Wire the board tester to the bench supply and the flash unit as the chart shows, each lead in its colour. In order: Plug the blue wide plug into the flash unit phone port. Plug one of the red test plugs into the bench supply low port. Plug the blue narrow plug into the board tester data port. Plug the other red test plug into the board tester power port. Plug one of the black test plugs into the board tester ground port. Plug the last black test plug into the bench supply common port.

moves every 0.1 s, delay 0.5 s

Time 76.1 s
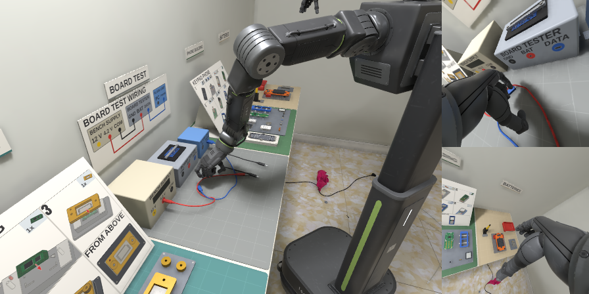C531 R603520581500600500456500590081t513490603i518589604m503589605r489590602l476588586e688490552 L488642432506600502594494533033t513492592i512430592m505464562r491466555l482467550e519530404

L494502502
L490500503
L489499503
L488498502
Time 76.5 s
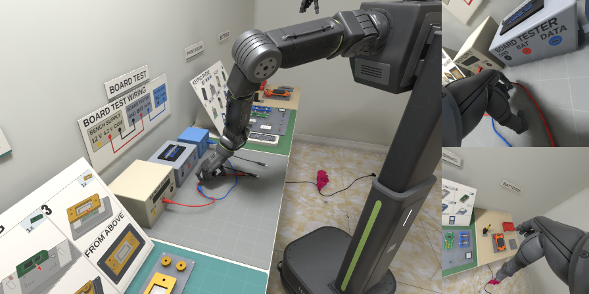C531 R603520581500600500456500590081t513490603i518589604m503589605r489590602l476588586e688490552 L488645432506600502594494534033t513492592i512430592m505464562r491466555l482467550e518533406

L488498500
L488498499
L487499497
L488499496
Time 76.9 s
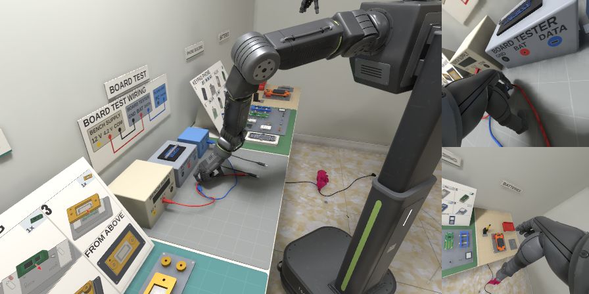C531 R603520581500600500456500590081t513490603i518589604m503589605r489590602l476588586e688490552 L486647433506600502594494533033t513492592i512430592m505464562r491466555l482467550e518535407

L489499495
L490499493
L492499492
L493499490
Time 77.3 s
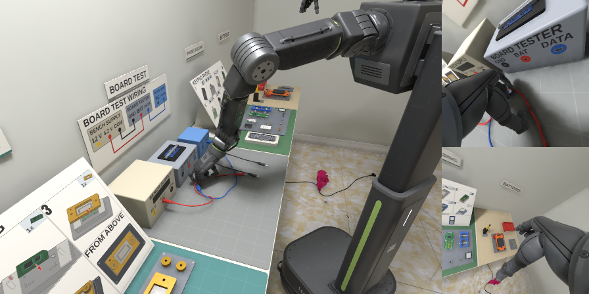C531 R603520581500600500456500590081t513490603i518589604m503589605r489590602l476588586e688490552 L481646433506600502594494533033t513492592i512430592m505464562r491466555l482467550e518535408

L495499489
L497499487
L499498486
L502498486
